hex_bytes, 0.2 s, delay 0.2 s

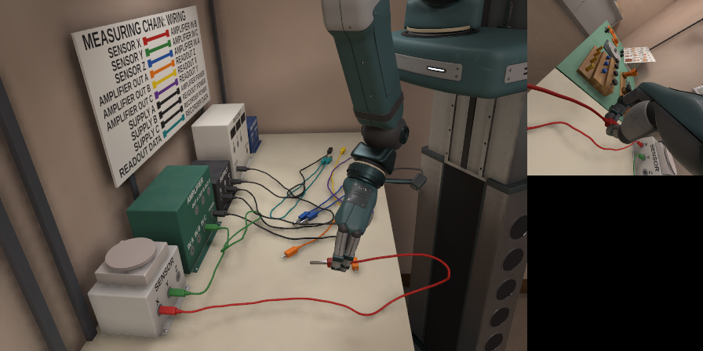R 94 443 552, -29 96 -1, -43 -14 -89, 6, tips 10 37 123, 24 56 125, 11 61 125. Base. Camera 567, -4 44 90, 100 9 0

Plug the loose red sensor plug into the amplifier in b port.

7387718F57F57EE919FFF800800800800800800800800800800800800
